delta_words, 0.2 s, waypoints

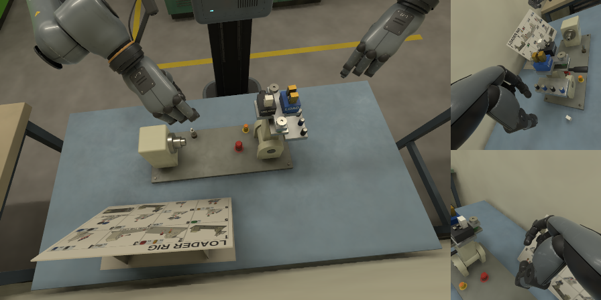R -105 405 278, 34 93 16, 43 0 -90, 17, tips 17 23 107, 26 69 109, 6 44 75, -13 40 66. L 283 419 385, -4 100 3, 64 0 77, 19, tips 17 -21 124, 26 -71 125, 6 -44 75, -13 -40 66. Base. Camera 752, -5 92 40, 100 5 0

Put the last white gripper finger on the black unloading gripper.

R near 1 tipaway 0 close 1t500500500i500500500m500500499r500500500 L right 0 open 1t501500500i500501500m500500499r500500500
